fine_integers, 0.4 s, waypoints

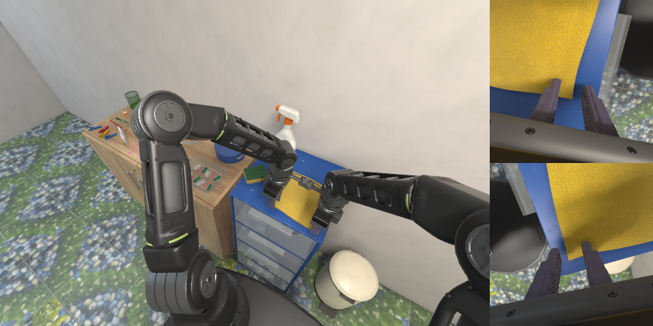R 438 -3 31, 2 0 -100, 100 -7 2, 30. L 451 166 32, 2 0 -100, -100 8 -2, 30. Camera 40 42 722, 56 35 -75, 53 -85 0
43828,-270,3140,22873,21336,179,2974,45080,16557,3183,-21279,22957,-252,3035

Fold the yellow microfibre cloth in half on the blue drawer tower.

45213,-143,1695,22876,21334,175,2974,46857,16672,1789,-21282,22958,-246,3034
